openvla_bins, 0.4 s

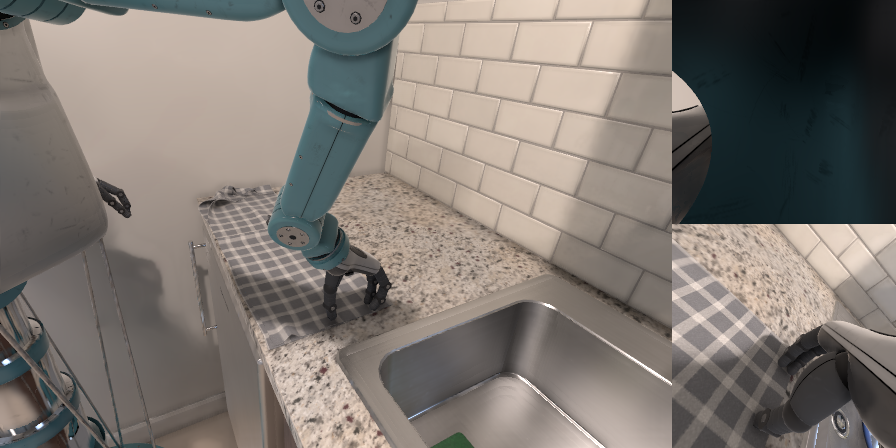R 27 137 608, -5 89 45, 87 -18 45, 59, tips 15 9 125, 21 83 125, 4 83 125. L -500 -5 752, 10 84 54, -84 36 -41, 96, tips 15 12 123, 21 -106 124, 4 -106 125. Camera 1324, 5 -89 -46

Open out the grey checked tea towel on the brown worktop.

128 128 128 128 128 128 119 128 130 128 128 125 128 128 124 128 128 128 128 128 128 128 255 128 128 128 128 128 128 128 128 128
